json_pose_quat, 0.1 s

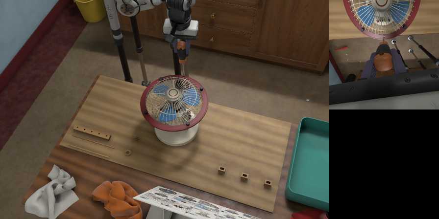R 549 282 371, -1 -1 -100, 0 -100 1, 31. Base. Camera 1413 462 1297, -54 -17 -83, -19 98 -8
{"arm": {"position": [0.549, 0.282, 0.371], "rotation": [0.003, 1.000, 0.000, -0.004], "gripper": 0.031}, "base": [0.000, 0.000, 0.000]}

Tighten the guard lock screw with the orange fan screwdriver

{"arm": {"position": [0.550, 0.281, 0.369], "rotation": [0.002, 0.978, -0.208, -0.005], "gripper": 0.000}}
